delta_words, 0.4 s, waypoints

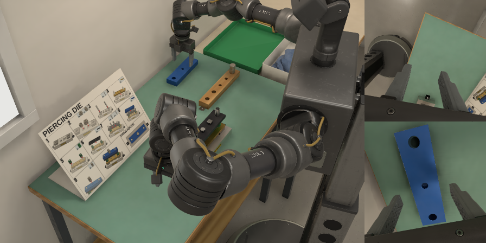R -19 1197 1619, 0 100 -1, 86 0 -51, 78. L -58 962 724, 0 100 0, -90 0 44, 45. Base. Camera 2119, -1 70 71, 100 2 0

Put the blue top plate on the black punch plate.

R left 1 down 56 away 2 tipaway 0 L down 1 near 1 B500500500
